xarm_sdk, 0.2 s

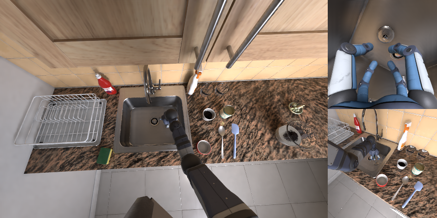R 353 -250 117, 14 -10 -98, 83 55 6, 54, tips 0 -40 147, 30 0 146, 0 30 146, -30 0 146. Base. Camera 234 -45 953, 22 -29 -93, -80 -60 0
arm.set_servo_cartesian([353.5, -249.5, 117.2, 176.4, 9.4, 123.1])
arm.set_gripper_position(303)
arm.move_thumb(0.0, -39.6, 146.7)
arm.move_index(29.9, -0.1, 146.4)
arm.move_middle(0.1, 29.9, 146.5)
arm.move_ring(-30.0, -0.1, 146.5)
base.move(0.0, 0.0, 0.0)

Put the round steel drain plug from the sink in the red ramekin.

arm.set_servo_cartesian([344.1, -241.9, 84.9, 175.6, 10.1, 121.1])
arm.set_gripper_position(226)
arm.move_thumb(0.0, -28.6, 146.7)
arm.move_index(25.7, -0.1, 146.6)
arm.move_middle(0.1, 25.7, 146.6)
arm.move_ring(-25.7, -0.1, 146.6)
base.move(-0.1, -0.1, 0.0)
